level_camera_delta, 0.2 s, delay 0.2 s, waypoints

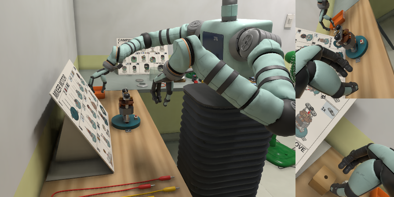R -229 354 991, 0 98 -20, -96 -5 -27, 29, tips 12 19 104, 20 60 105, 6 60 105. L 55 264 659, 0 100 0, 65 0 -76, 20, tips 13 -23 104, 21 -56 106, 6 -56 106. Base. Camera 452, 1 36 93, 100 -4 0

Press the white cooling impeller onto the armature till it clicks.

R441541558523478503499t499501500i500499500 L500500499500500500499t500500500i500501500m500500500 B500500500
